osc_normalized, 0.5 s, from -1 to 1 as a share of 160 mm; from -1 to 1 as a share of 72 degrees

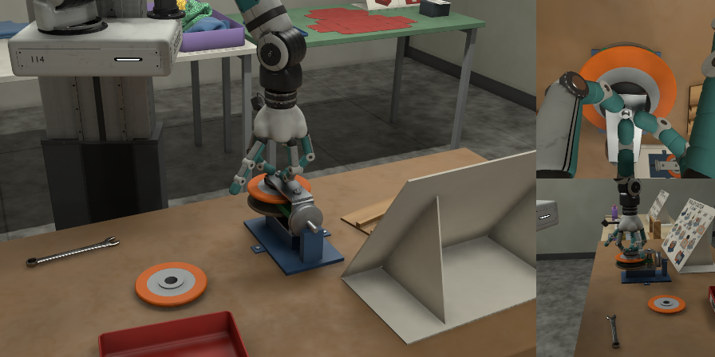R 332 437 116, -1 0 -100, 48 88 -1, 17, tips 0 -17 133, 111 -36 131, 9 14 133, -9 13 132, -111 -36 130. Camera 1439 381 664, -89 3 -45, 3 100 1

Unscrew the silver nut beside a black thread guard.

[0.000, 0.000, 0.000, 0.000, -0.006, -0.027, 0.78, 0.000, 0.000, 0.000, 0.000, 0.000, 0.000, 0.000, 0.000, 0.000, 0.000, 0.000, 0.000, 0.000, 0.000, 0.000]
